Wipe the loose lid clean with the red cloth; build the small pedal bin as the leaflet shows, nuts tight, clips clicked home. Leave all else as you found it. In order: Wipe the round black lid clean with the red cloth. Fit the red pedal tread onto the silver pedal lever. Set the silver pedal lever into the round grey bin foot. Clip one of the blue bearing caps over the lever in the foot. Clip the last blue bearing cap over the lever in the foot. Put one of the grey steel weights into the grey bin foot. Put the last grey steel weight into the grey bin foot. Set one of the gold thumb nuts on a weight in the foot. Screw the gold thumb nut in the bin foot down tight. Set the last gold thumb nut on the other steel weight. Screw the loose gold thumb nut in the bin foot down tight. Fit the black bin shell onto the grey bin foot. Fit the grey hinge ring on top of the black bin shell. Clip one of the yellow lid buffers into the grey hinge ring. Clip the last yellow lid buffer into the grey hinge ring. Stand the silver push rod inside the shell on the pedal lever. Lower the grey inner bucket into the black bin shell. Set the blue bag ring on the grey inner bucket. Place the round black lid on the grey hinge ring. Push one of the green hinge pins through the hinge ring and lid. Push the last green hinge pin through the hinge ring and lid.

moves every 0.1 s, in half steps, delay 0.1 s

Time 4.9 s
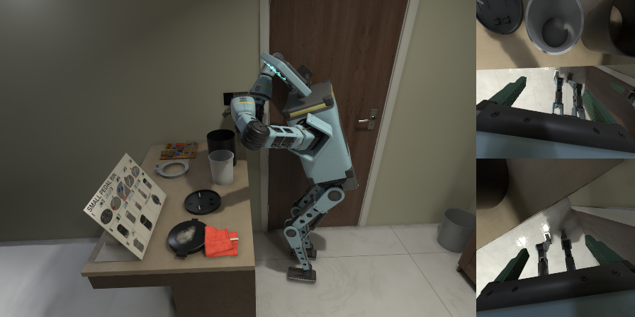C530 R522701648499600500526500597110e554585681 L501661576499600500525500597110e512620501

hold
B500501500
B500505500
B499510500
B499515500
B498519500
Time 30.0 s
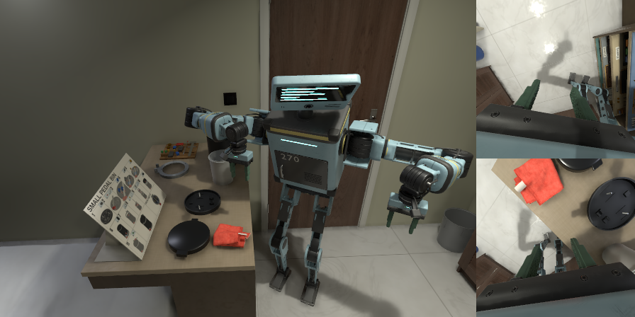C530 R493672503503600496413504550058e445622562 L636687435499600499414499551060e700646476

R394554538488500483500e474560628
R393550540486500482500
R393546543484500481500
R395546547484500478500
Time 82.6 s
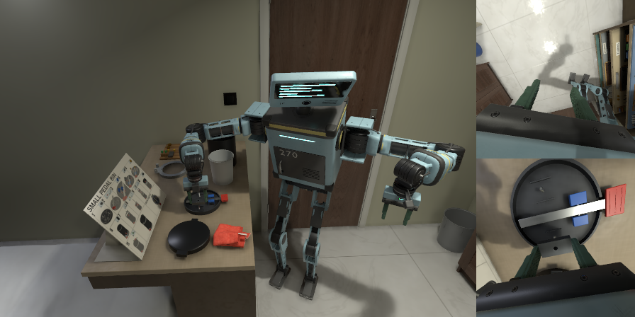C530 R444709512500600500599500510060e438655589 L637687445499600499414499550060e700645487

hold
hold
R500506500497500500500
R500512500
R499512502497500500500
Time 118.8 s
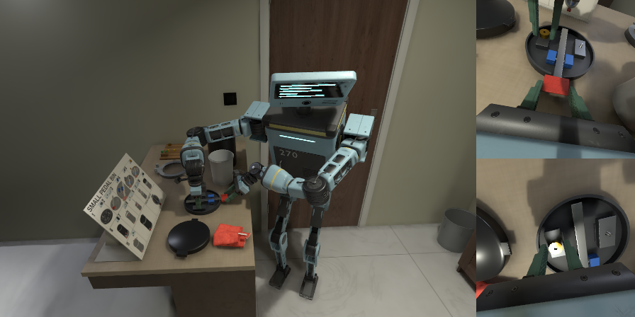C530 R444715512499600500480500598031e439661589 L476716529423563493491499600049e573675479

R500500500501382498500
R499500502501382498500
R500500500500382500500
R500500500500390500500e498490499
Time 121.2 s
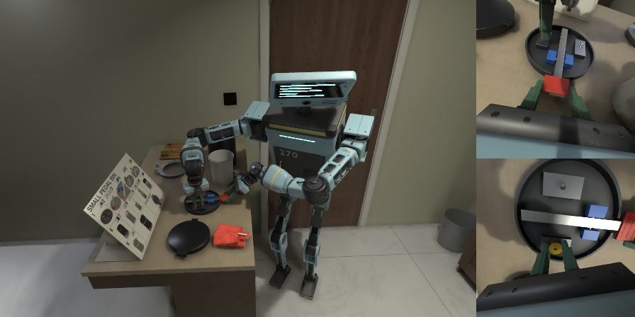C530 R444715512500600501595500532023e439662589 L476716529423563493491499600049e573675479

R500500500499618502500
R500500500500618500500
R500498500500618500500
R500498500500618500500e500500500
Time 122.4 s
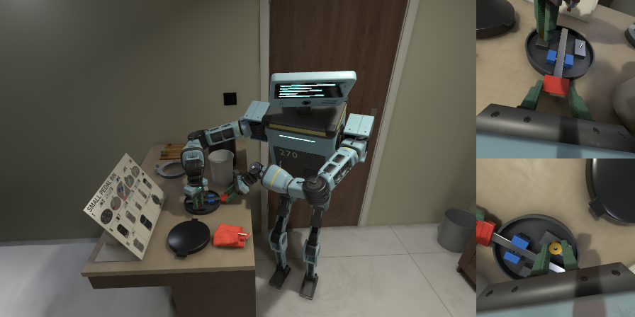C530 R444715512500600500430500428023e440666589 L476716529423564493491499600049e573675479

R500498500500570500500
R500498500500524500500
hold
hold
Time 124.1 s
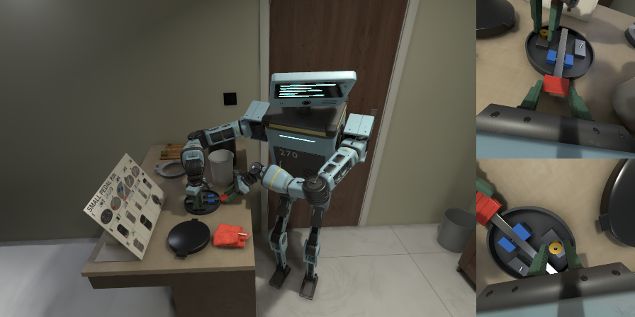C530 R444715512500600500478500403031e440666589 L476716529423563493491499600049e573675479

R500500500500382500500
R500500500502382501500
R500500500502382501500
R502500501501382498500
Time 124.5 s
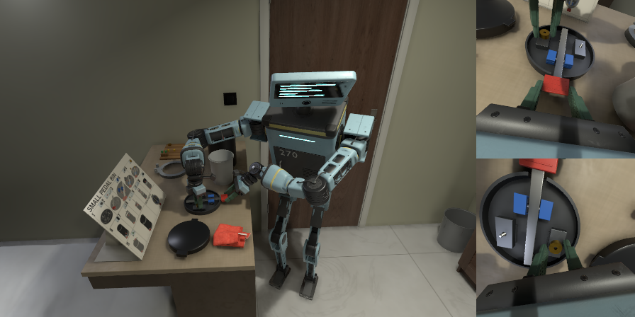C530 R444715512499600500570501429031e439664589 L476716529423563493490499600049e573675479

R500500500501382498500
R500500500500382500500
R500500500500382500500e497490500
R500500500500382500500
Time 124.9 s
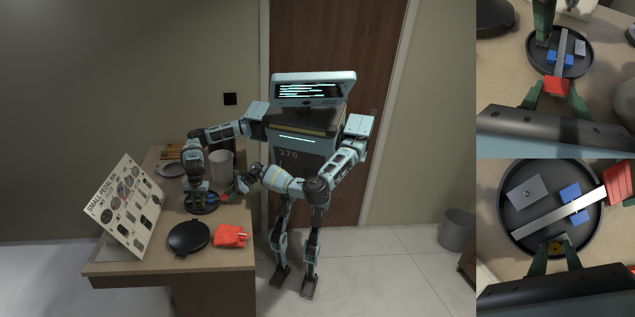C530 R444715512499600500600501498031e439663589 L476716529423563493491499600049e573675479

R500500500501382498500
R500500500501380498500
R500500500500382500500
R500500500500382500500
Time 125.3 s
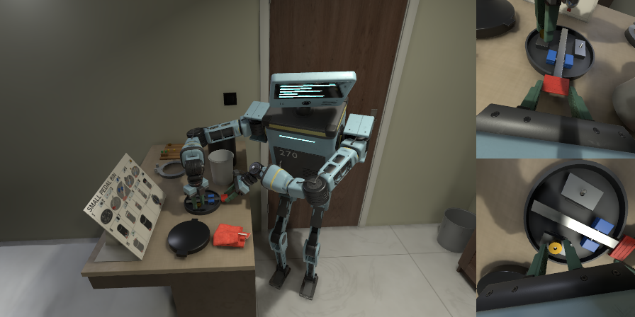C530 R444715512500600501564500577031e439662589 L476716529423564493491499600049e573675479

R500500500500382500500
R500500500501382498500e499490502
R500500500501382498500
R500498500500382500500
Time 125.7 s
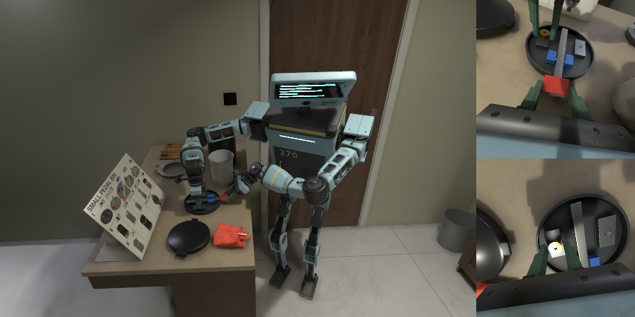C530 R444715512500600500481500598031e439661589 L476716529423564493491499600049e573675479

R500502500500382500500
R499500502500380500500
R500500500500380500500
R500500500500390500500
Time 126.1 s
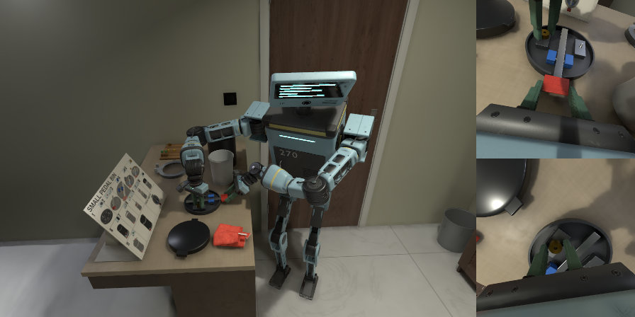C530 R444715512500600500411500546031e439660589 L476716529423563493491499600049e573675479

R500500500500432500500
R500500500502476501500
hold
R500500500500500500500
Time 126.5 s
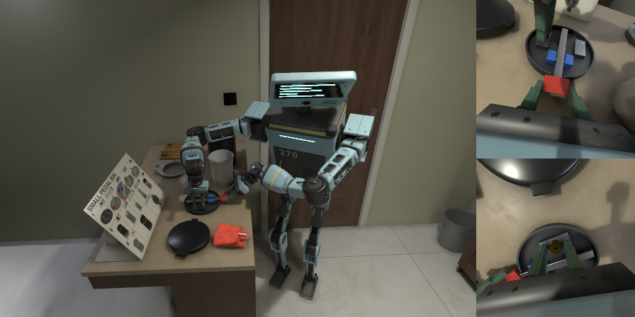C530 R444715512499600500400499506031e439660589 L476716529423563493490499600049e573675479

hold
R500500500500502500469
R500500500500506500500
R500500500500518500500e498492499
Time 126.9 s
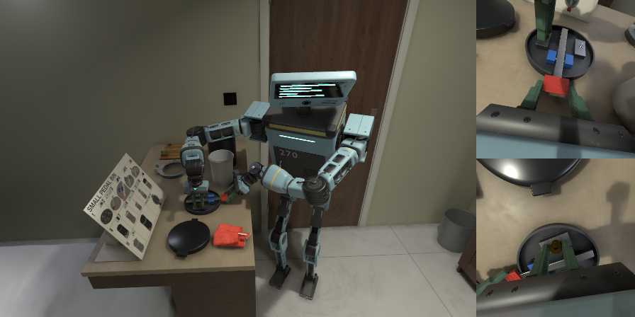C530 R444715512499600500400499507023e439660589 L476716529423563493491499600049e573675479

R500500500500558500500
R500500500500596500500
R500500500500614500500
R500500500500618500500
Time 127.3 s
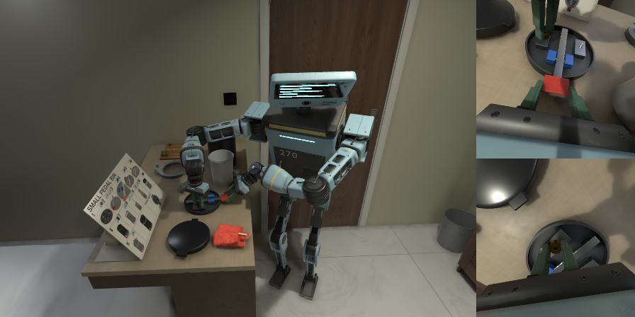C530 R444715512500600501417499555022e439659589 L476716529423563493491499600049e573675479

R500500500499618502500
R500500500499618502500
R500500500500618500500
R500500500500620500500e500498500
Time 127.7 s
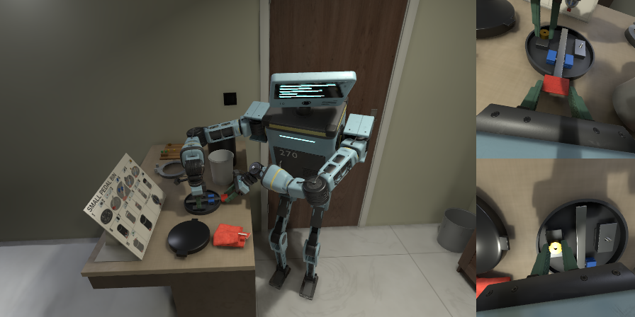C530 R444715512500600500491500600022e439661589 L476716529423564493491499600049e573675479

R500500500499620502500
R500498500499618502500
R500498500500618500500
R500498500499618502500
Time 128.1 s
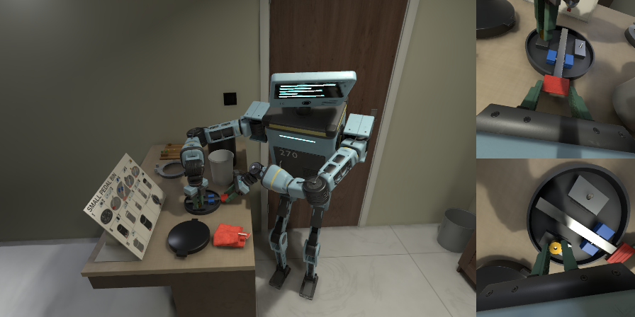C530 R444715512500600501572500570022e439661589 L476716529423563493491499600049e573675479

R500498500499618502500
R500498500499618502500
R502498501499620502500e500500503
R502498501499620502500
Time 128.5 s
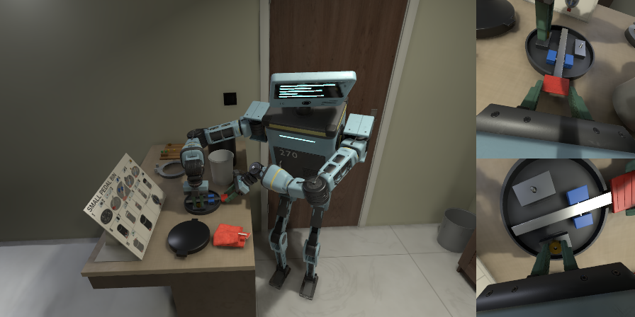C530 R444715512500600501599500488022e439663589 L476716529423564493491499600049e573675479

R502498501500618500500
R502498501500618500500
R502498501500618500500
R502498501500618500500
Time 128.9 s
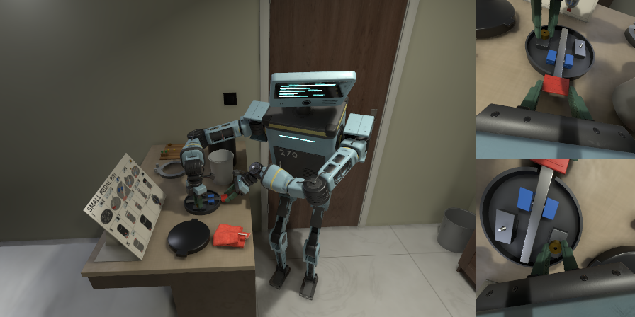C530 R444715512500600500553500415022e439664589 L476716529423563493491499600049e573675479

R502498501500618500500e500500500
R502498501500618500500
R502498501500618500500
R502498501500618500500
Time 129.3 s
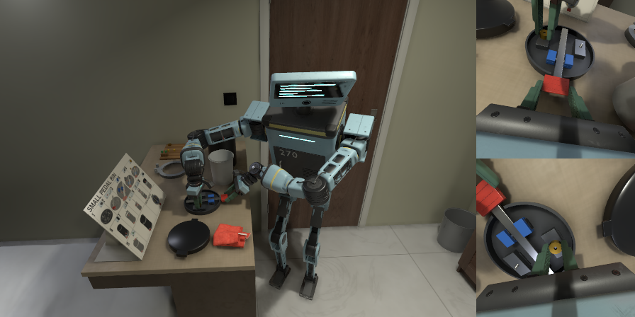C530 R444715512500600500468500405022e440665589 L476716529423564493491499600049e573675479

R500498500502618501500
R500498500502610501500
R500498500499570502500
R500498500499526502500
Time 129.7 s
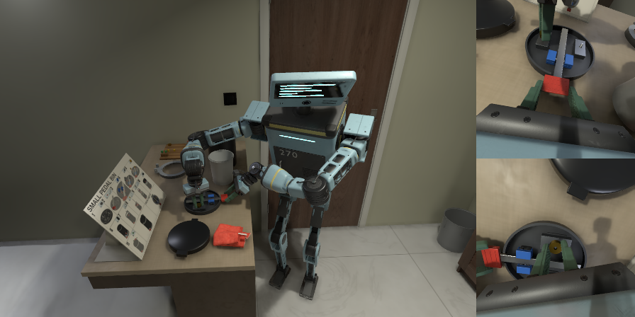C530 R444715512500600500409500459022e440667589 L476716529423564493491499600049e573675479

hold
hold
R500498500500494500510
R500498500500482500509
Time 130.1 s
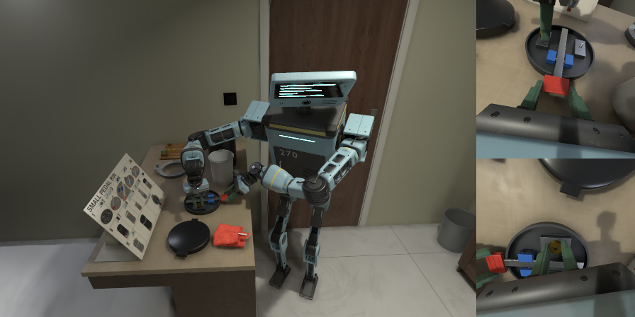C530 R444715512500600500407500463022e440667589 L476716529423564493491499600049e573675479

R500498500500444500500e497490500
R500502500500406500500
R500502500500390500500
R500500500500388500500
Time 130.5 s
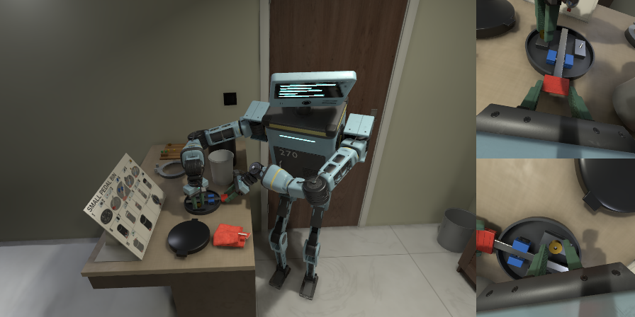C530 R444715512500600500437500423031e440666589 L476716529423563493491499600049e573675479

R500500500500388500500
R500500500500386500500
R502500501500386500500
R500500500500386500500e497488500
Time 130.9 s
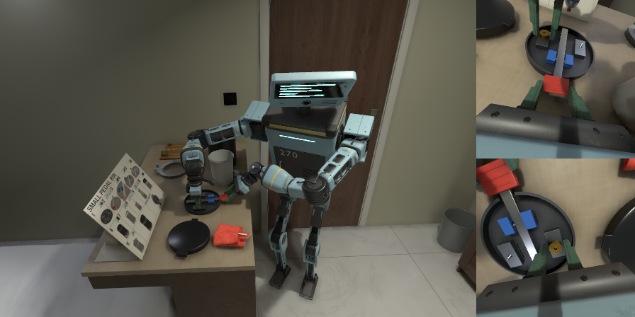C530 R444715512500600500516500401031e440665589 L476716529423563493491499600049e573675479

R500500500500386500500
R500500500500388500500
R500500500500388500500
R500500500500386500500
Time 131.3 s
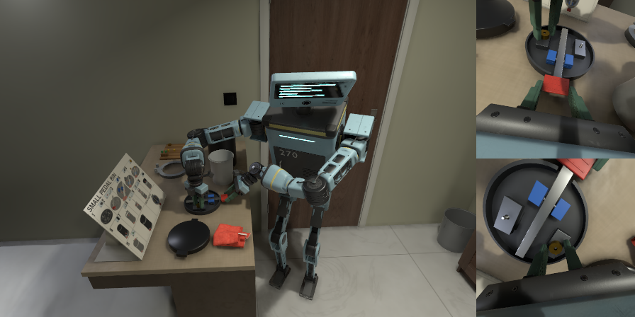C530 R444715512500600500585500447031e439663589 L476716529423563493491499600049e573675479

R500500500500386500500
R500500500500388500500
R500500500500388500500
R500500500503386500500e498490499
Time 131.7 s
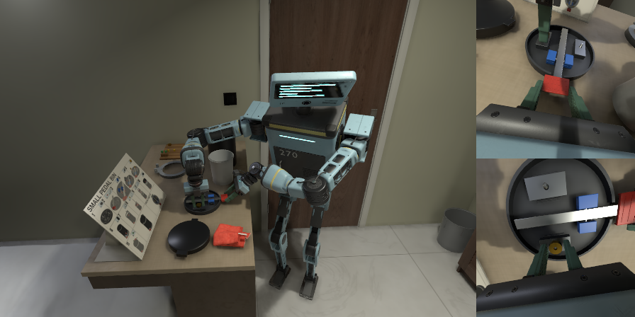C530 R444715512500600500596500529031e439663589 L476716529423563493491499600049e573675479

R500500500503386500500
R501500498500386500500
R500500500500388500500
R499500502500388500500
